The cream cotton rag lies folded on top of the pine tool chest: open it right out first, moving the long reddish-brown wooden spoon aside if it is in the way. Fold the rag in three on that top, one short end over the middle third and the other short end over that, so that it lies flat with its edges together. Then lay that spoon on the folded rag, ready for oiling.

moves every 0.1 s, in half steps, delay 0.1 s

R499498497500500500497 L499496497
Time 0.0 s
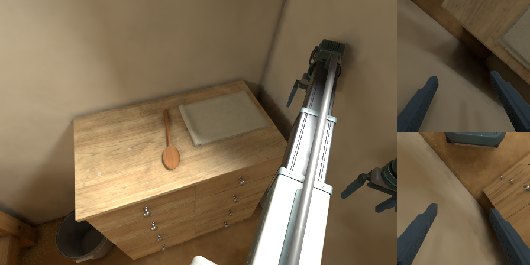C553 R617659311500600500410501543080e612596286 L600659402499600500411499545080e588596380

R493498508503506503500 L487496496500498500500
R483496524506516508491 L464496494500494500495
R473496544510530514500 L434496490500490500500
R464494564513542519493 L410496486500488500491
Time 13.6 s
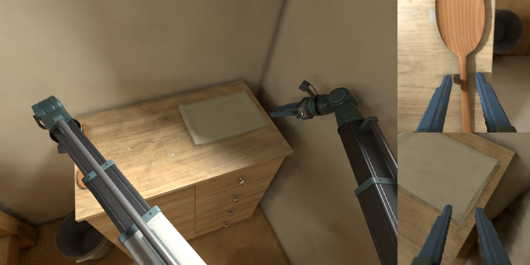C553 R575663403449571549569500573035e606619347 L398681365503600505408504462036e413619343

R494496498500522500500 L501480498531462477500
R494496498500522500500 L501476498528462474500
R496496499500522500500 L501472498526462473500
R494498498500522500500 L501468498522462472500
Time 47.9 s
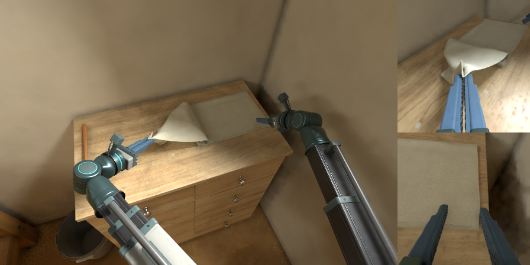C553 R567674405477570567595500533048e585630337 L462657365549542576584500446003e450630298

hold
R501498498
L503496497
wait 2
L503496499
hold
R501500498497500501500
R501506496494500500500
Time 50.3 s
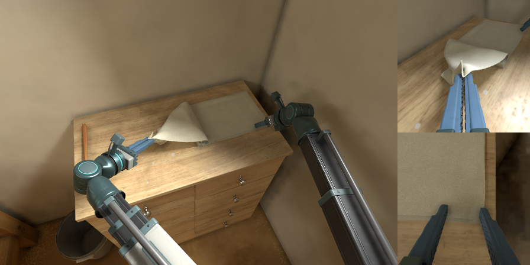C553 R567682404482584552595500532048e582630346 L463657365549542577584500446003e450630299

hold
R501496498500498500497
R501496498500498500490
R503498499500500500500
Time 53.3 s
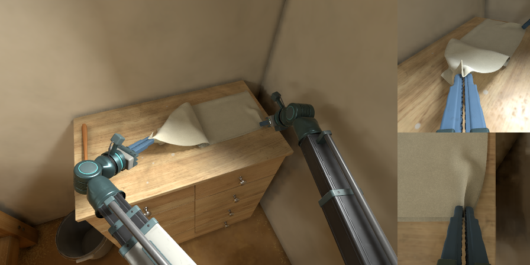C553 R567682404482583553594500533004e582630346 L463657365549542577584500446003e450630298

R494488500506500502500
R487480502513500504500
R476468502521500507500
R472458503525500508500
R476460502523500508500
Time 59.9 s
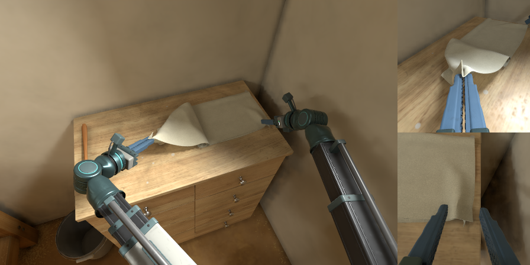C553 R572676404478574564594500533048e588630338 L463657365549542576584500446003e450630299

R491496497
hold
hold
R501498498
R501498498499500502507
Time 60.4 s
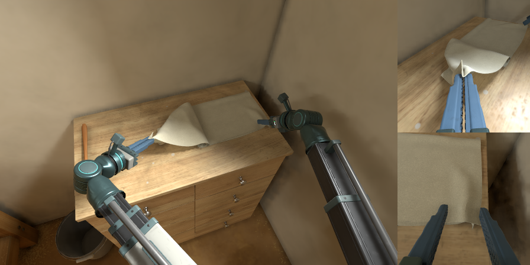C553 R569676404478573564594500533048e585630338 L463657365549542576584500446003e450630299

R507498498497500508500
R513498500495500515512
R516502501487500521500
R516508501482498521500
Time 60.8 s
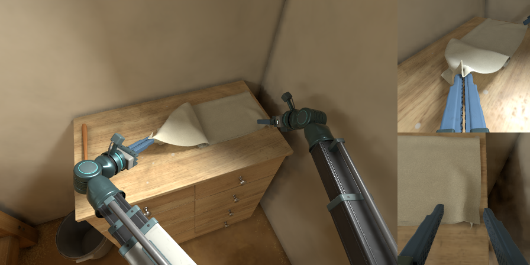C553 R570676404473574562594508533060e588630339 L463657365549542576584500446003e450630299

R514512503480498516500
R510514501483498507500
R504514499485496501500
R503514499488496498500
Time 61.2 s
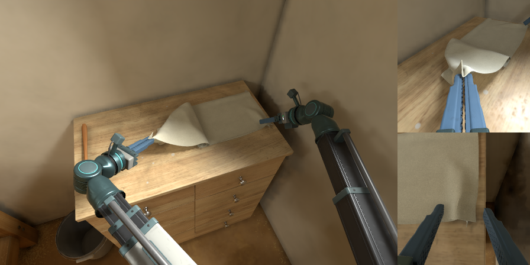C553 R572679405465579551593520532060e595630347 L463657365549542576584500446003e450630299

R501508498492498497500
hold
R501498496
hold
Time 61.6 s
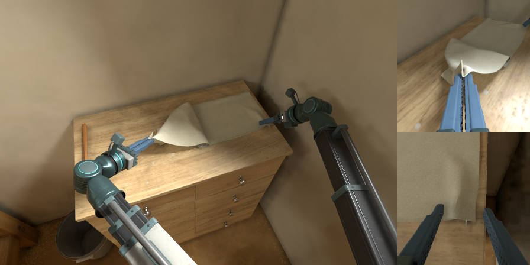C553 R572681405466582546592521532060e595630350 L463657365549542576584500446003e450630299

R501498498
R493498496
R487498494500500500497
R486496491500500500507
R486496491501500503490
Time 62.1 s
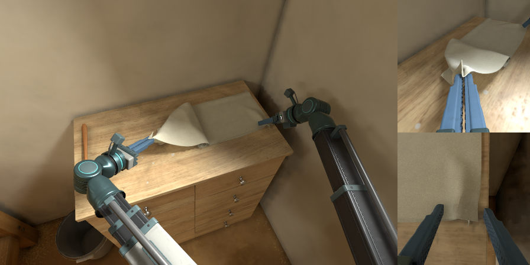C553 R571681405466582547593520532061e594630350 L463656365549542576584500446003e450630299

R485494493
R493490496505502504487
R495486496508502503500
R497486495509502503491
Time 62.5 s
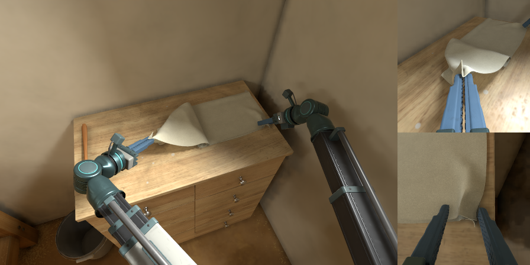C553 R569680404465580548592521532044e592630348 L463657365549542576584500446003e450630299

R497486497508502503500
R499488497508502503489
R499490497506500502500
R499492496504500501490
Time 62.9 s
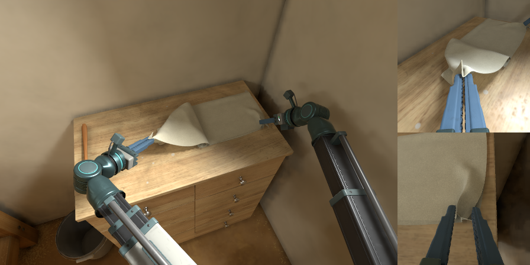C553 R568678403464577553593521532024e592630345 L463657365549542576584500446003e450630299

R501494496502500501490
R501496498502500501493
R503498499500500500493
R504500499498500499495
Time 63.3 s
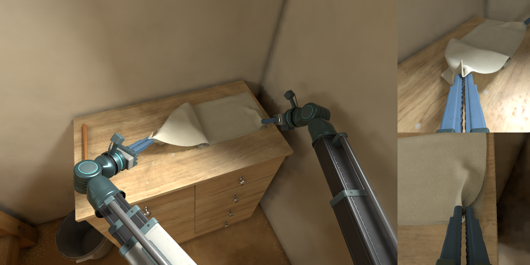C553 R568678403464576554592521532005e592630344 L463657365549542576584500446003e450630299

hold
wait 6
R501494498
R501490498e503494499 L501490498e500494500
R501482498e503486499 L501482498e500486500
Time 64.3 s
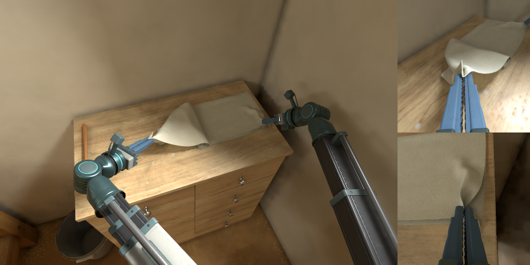C553 R568678404464577553592521532002e592630344 L463657365549542576584500446003e450630299

R501472496e503476499 L501474496e500476500
R501466496e501470498 L501468496e501470498
R503460499e502464501 L501460496e500464500
R503454499e502460501 L501454498e500460500
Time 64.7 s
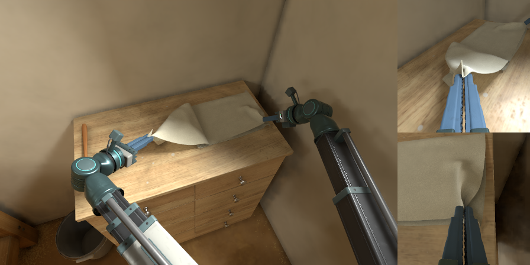C553 R568674403464577553592521532002e592625344 L463652365549542576584500446003e450625299

R501448496e503456497 L501448498e500456500
R501442496e504454495 L503442497e499454497
R501438498e504454493 L503438497e499454496
R501440498e503456497 L501442496e499456497
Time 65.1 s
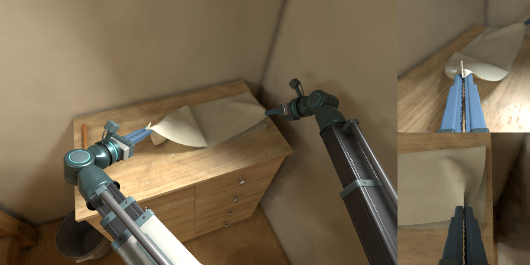C553 R568664403464576554592521532002e592616344 L463642365549542577584500446003e450616298

R501442498e503456497 L501444498e498456499
R501444498e503454499 L501446498e500454500
R503444497e503456499 L501446498e500456500
R501444496e501454498 L501446496e500454500
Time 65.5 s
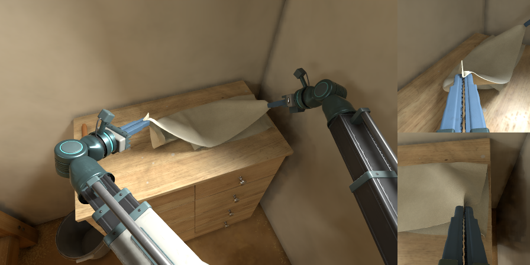C553 R568653404463575555592521532002e593606344 L463632365549541577584500446003e450606298

R501444498e501454498 L501446496e501454498
R501444498e500456500 L501446496e500456500
R501444498e503454499 L501446498e500454500
R501444496e503456499 L503446497e500456500
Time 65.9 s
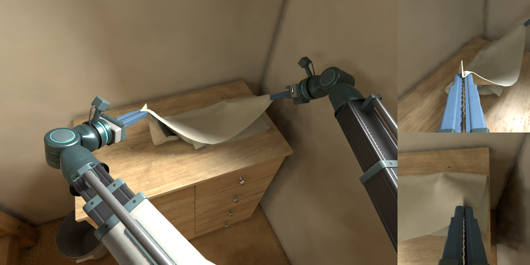C553 R568643404464576554592521532002e592596344 L463622365549541577584500446003e450596298

R501442496e503454499 L503444497e500454500
R501442496e503456499 L501444496e500456500
R503444499e502454501 L501448498e500454500
R503444499e502454501 L501448498e500454500
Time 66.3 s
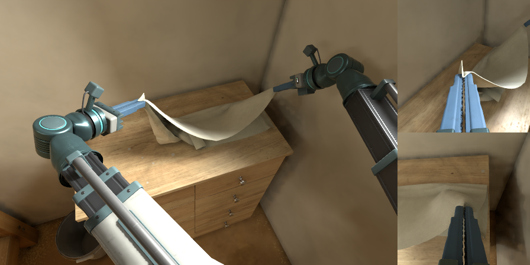C553 R568633403463575555592521532002e593586343 L463612365549541577584500446003e450586298

R501444498e500454500 L501446498e500454500
R501444496e501456498 L501444496e501456498
R501444496e501454498 L501444496e501454498
R501444496e503454499 L503446497e501454498
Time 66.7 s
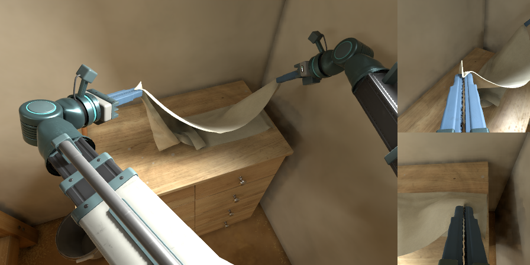C553 R568623404464576554592521532002e592576344 L463602365549541577584500446003e450576298

R501446498e500456500 L503448497e500456500
R501444498e503456499 L501446496e501456498
R501444496e503454499 L501446496e500454500
R501444496e503456499 L501446496e500456500
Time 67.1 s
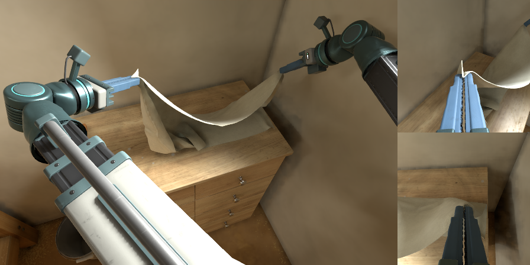C553 R568614404464576554592521532002e592566344 L463592365549541577584500446003e450566298

R503444497e503454499 L501446496e500454500
R503444499e503454499 L501444498e500454500
R501444496e503454499 L501446496e500454500
R501442496e501454498 L503446497e500454500
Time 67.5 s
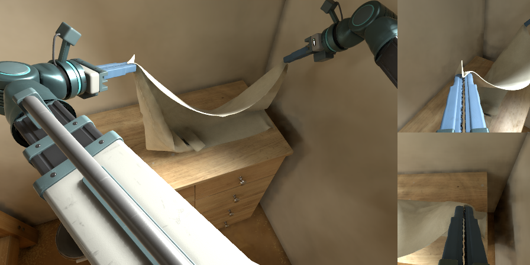C553 R568604404464576554592521532002e593556344 L463582365549541577584500446003e450556298

R501444496e501456498 L503446497e500456500
R501448498e499456502 L501448496e500456500
R501452498e499454504 L501454496e500454500
R501458496e498458506 L501460496e501458503
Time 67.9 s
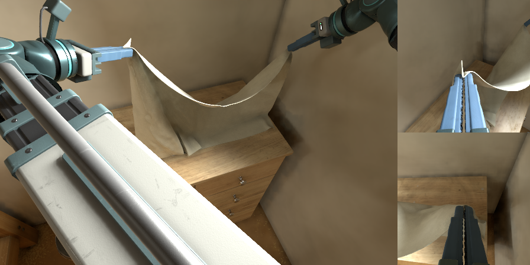C553 R568594404464576554592521532002e592546344 L463572365549541577584500446003e450546298

R501466496e499468502 L503468499e501468503
R501476496e500480500 L503476497e500480500
R503486497e502490501 L501486496e500490500
L501492496
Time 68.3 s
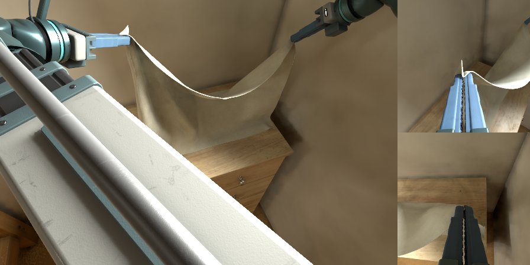C553 R568587404464577553592521532002e592539344 L463566365549543576584500446003e450539299

hold
hold
hold
R504486495507500504500 L496492492501496498500
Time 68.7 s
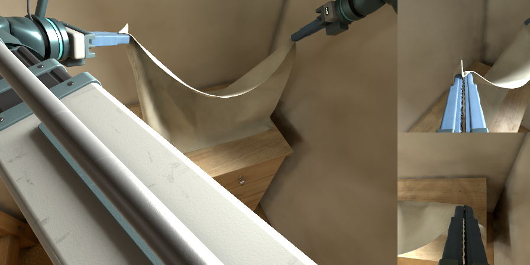C553 R568587404464577553592521532002e592538344 L463565365549542576584500446003e450538299

R507472492514498509500 L490486486503494497500
R513446486528498518500 L481478475506488494500
R522422480538498524500 L472474465508484490500
R527408471544498526500 L469472456506484483500
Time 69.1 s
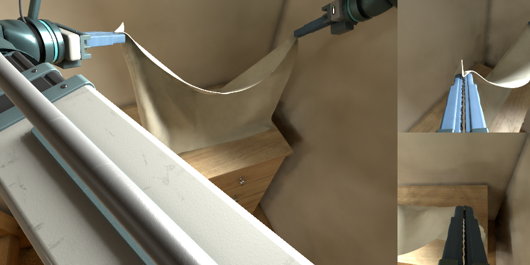C553 R570582403459568560591523535002e596538339 L460563363546539580587499450003e450538295

R527404465544496526500 L467474449503486480500
R527412456539496522500 L466478440498488476500
R533424448532498517500 L464484431493490472500
R532450437522496510500 L467490421489492469500
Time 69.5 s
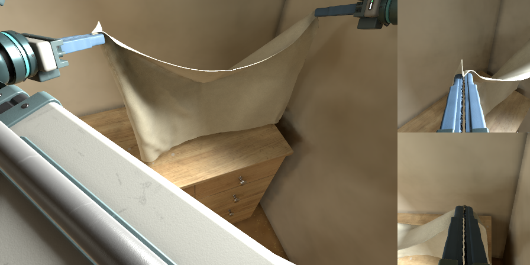C553 R575564396448541575585527545002e606538323 L453559352542532585591487460003e447538284

R529474427511496504500 L474494415487494470500
R524492417501494503500 L486500411486498474500
R518504409496494501500 L497506410483500475500
R514510408494494500500 L506510413481502477500
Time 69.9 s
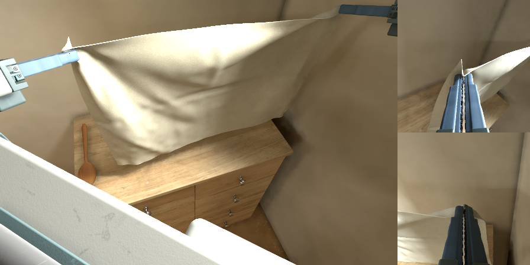C553 R581558381444531577583527550002e613538308 L447558335545531584587465466003e441538271

R512514409492494497500 L510512415478504478500
R512522415492494493500 L511522419472502478500
R508532427487494487500 L509532431465498478500
R507554456479496480500 L505552460458494488500
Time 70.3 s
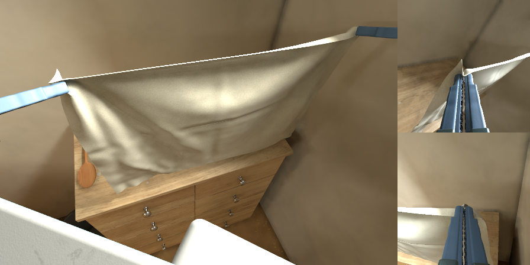C553 R583561362441535573581527552002e615538292 L448561317551536578579445473003e440538260

R503572484473498474500 L503570484454492497500
R504562501476498477500 L503560499463492504500
R504540501484498484500 L500538500475494504500
R503518497492500493500 L499518497
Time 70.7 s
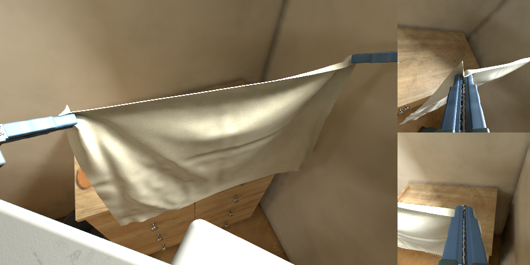C553 R584573357446554565583523550002e613538291 L449573312550555568577437495003e442538261

hold
R503500499
L501498498500500500500
hold
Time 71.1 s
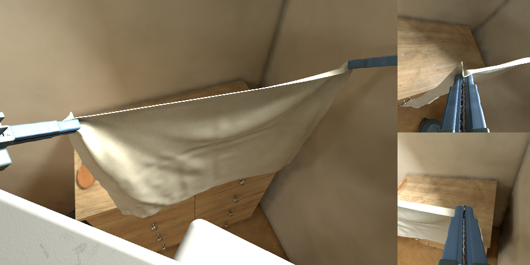C553 R584575357448558562584522549002e612538293 L449575312548558565578437499003e442538262

hold
hold
hold
hold
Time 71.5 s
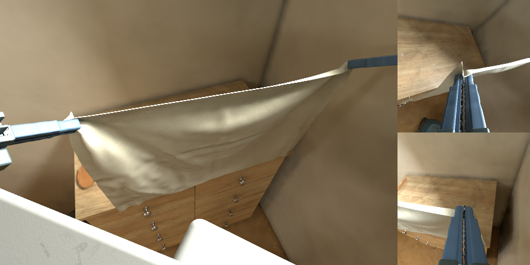C553 R584575357448559562584522549002e612538293 L449575312548558565578437499003e442538262

hold
hold
hold
hold
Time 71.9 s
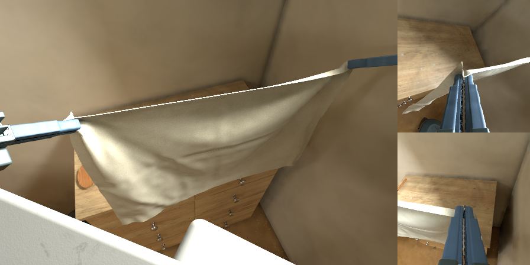C553 R584575357448558562584522549002e612538293 L449575312548558565578437499003e442538262

hold
hold
hold
hold
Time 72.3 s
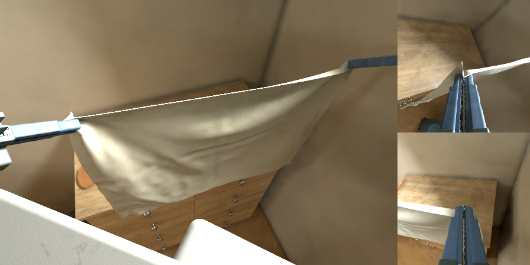C553 R584575357448558562584522549002e612538293 L449575312548558565578437499003e442538262

hold
hold
hold
hold
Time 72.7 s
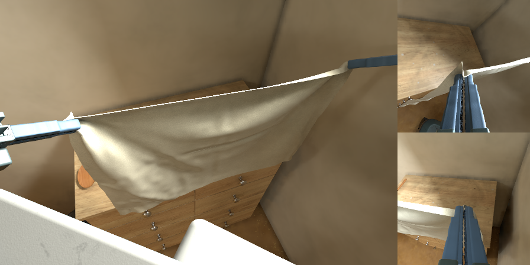C553 R584575357448558562584522549002e612538293 L449575312548558565578437499003e442538262

hold
hold
hold
hold
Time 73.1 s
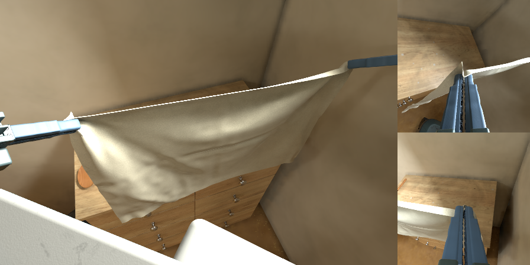C553 R584575357448558562584522549002e612538293 L449575312548558565578437499003e442538262

hold
hold
hold
hold
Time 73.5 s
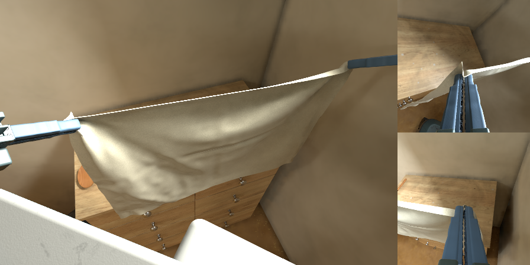C553 R584575357448558562584522549002e612538293 L449575312548558565578437499003e442538262

hold
hold
hold
hold
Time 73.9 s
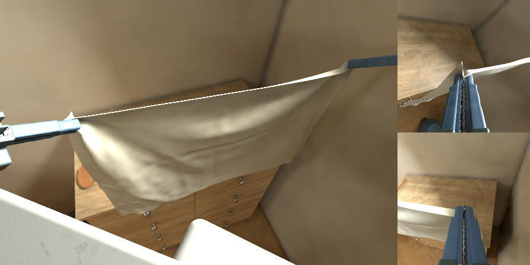C553 R584575357448558562584522549002e612538293 L449575312548558565578437499003e442538262

hold
hold
hold
hold
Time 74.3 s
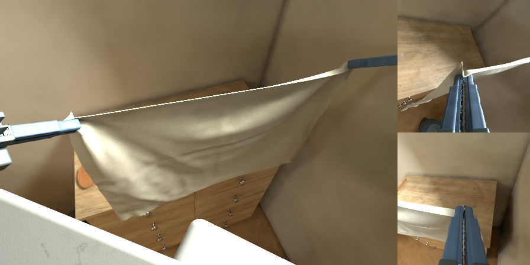C553 R584575357448558562584522549002e612538293 L449575312548558565578437499003e442538262

hold
R503502497 L501502498
R503506497 L501508498
R503514499e500514500 L501514498e500514500
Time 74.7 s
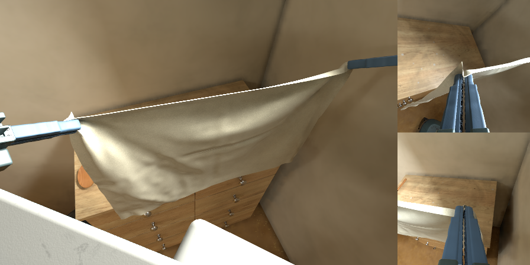C553 R584576357448558562584522549002e612539293 L449576312548558565578437498003e442539262

R503520499e499520502 L501520496e501520498
R503528499e500528500 L501528498e501528498
R503534499e500536500 L501534498e500536500
R503540499e500542500 L501540498e500542500
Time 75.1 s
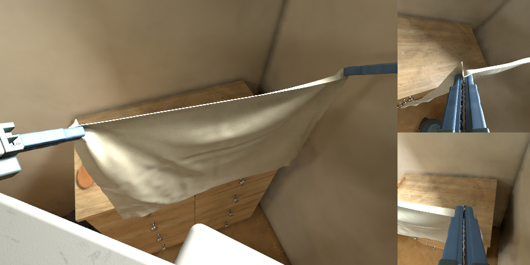C553 R584581357448558562584522549002e612543293 L449581312548559565578437499003e442543262

R503546499e499544502 L501546498e502544501
R503552499e497546503 L501552498e502546501
R503558499e496546505 L501556498e503546503
R503556497e497546503 L501554496e502546501
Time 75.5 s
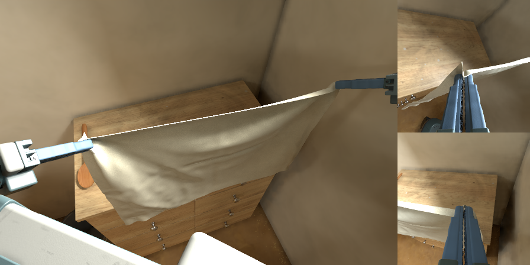C553 R584591357448559562584522549002e612552293 L449591312548559565578438499003e443552262

R503552497504500501500e497544501 L501550498e502544501
R503550499e498544499 L499550497e500544500
R501550498e499546502 L499550497e500546500
R503548499e500546500 L501548498e500546500
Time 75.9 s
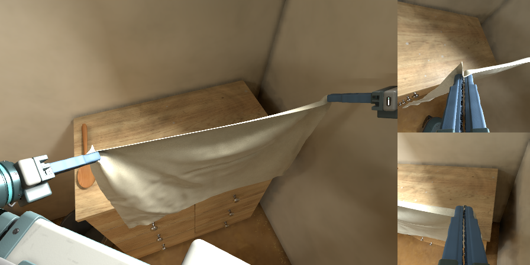C553 R584601357449560562584521549002e612563293 L449602312548560564579438500003e443563263

R503548499e500544500 L501548498e500544500
R503548499e500544500 L501548498e500544500
R503548499e500544500 L501548498e500544500
R503550499e500544500 L501550498e500544500
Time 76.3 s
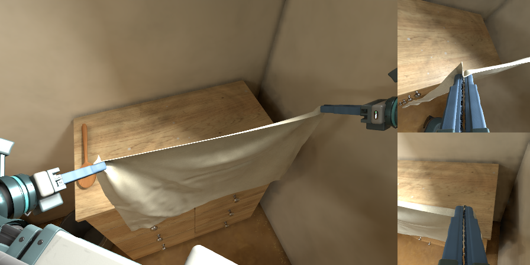C553 R584611357449560562584522549002e612573293 L449612312548560564578438499003e443573263

R503550497e499546502 L501550498e500546500
R501552496e499546502 L501550498e500546500
R503552499e499546502 L499550497e500546500
R503552499e499544502 L499552497e500544500
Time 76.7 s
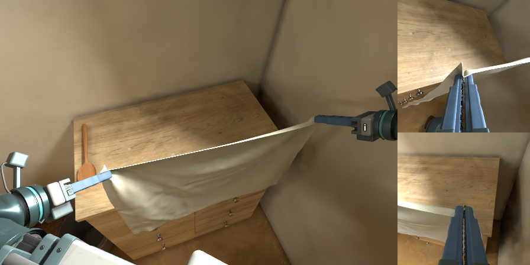C553 R584622357449560562584521549002e612583293 L449622312548560564579438499003e443583263

R503548499e500544500 L501548498e501544498
R503548499e500546500 L501548496e503546499
R503550499e499546502 L501550496e501546498
R503550499e499544502 L501550498e502544501
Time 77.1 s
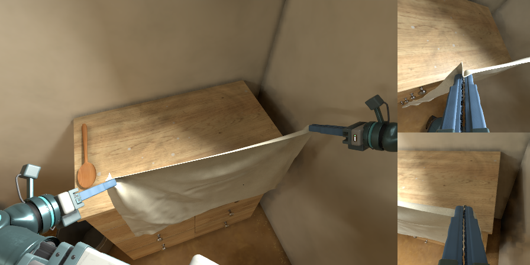C553 R584631357449560562584522549002e612593293 L449632312548560564579438499003e443593262

R503550499e499546502 L501550498e500546500
R503550499e500546500 L499550497e500546500
R503550499e500546500 L499548497e500546500
R503550499e499546502 L501550498e500546500
